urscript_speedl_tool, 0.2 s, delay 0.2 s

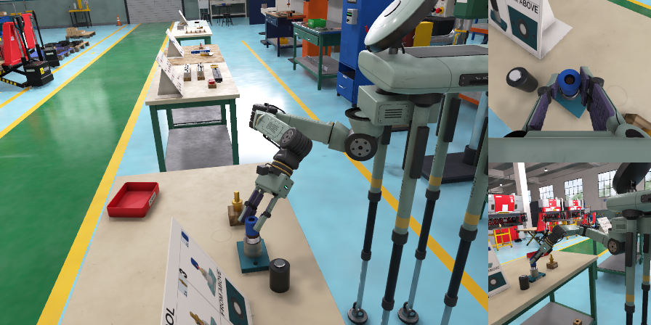R -3 580 833, -53 68 -51, -69 0 72, 35. Base. Camera 702, -2 44 90, 100 4 0

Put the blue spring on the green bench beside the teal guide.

speedl(in_tool([0.056, 0.001, -0.059, 0.00, 0.00, 0.00]), a=5)
rq_move(255)
set_base([0.000, 0.000, 0.00])
